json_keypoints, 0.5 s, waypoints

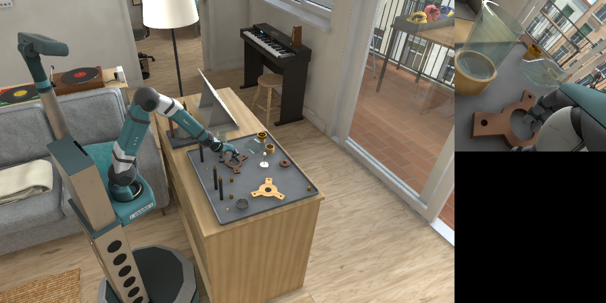R 573 -92 44, 5 -1 -100, 98 -21 5, 34, tips 16 22 125, 21 72 126, 4 72 125. Base. Camera -251 -1056 1094, 51 60 -62, 74 -67 -4
{"arm": {"points": [566.5, -90.7, 163.4, 546.2, -86.2, 42.2, 599.3, -97.5, 45.1], "thumb": [15.7, 22.4, 124.6], "index": [21.2, 71.6, 125.5], "middle": [3.7, 71.8, 125.4]}, "base": [0.0, 0.0, 0.000]}

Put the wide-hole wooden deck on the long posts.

{"arm": {"points": [566.2, -89.7, 139.0, 546.1, -85.2, 17.7, 599.3, -96.4, 20.7], "thumb": [15.5, 23.2, 124.6], "middle": [3.7, 72.1, 125.4]}}
